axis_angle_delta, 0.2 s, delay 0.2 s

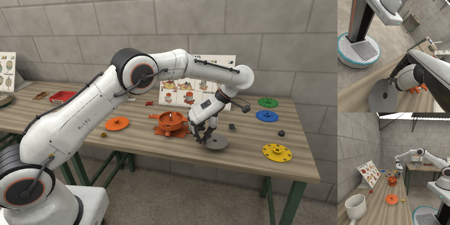R 476 -411 57, 10 3 -99, -28 96 0, 0, tips 21 55 176, 24 75 178, 9 64 89, -14 61 79, -31 60 72. Base. Camera -239 -410 627, 84 15 -52, 13 -99 -7

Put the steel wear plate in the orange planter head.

position: 0.0 0.0 1.3; rotation: -0.79 -0.61 0.10 0.4; thumb: 0.6 3.5 -1.6; index: 0.7 -3.4 -1.8; middle: 0.0 0.0 0.0; ring: 0.0 0.0 0.0; little: 0.1 0.0 0.0
base: 0.0 0.0 0.0
